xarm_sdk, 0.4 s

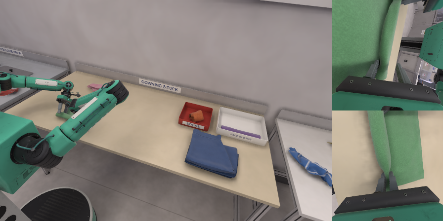R 511 -58 25, 31 22 -93, 95 -2 31, 10. L 522 123 39, -77 -20 -60, -62 2 79, 50. Base. Camera -243 -822 901, 76 17 -62, 27 -96 7
right.set_servo_cartesian([510.5, -57.6, 24.7, 161.4, -12.4, 92.7])
right.set_gripper_position(78)
left.set_servo_cartesian([521.8, 123.3, 39.0, 127.3, -7.8, -81.7])
left.set_gripper_position(389)
base.move(0.0, 0.0, 0.0)

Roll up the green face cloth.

right.set_servo_cartesian([511.0, -57.7, 24.5, 161.2, -12.4, 92.7])
right.set_gripper_position(53)
left.set_servo_cartesian([527.8, 122.6, 45.5, 129.9, -8.3, -82.1])
left.set_gripper_position(477)
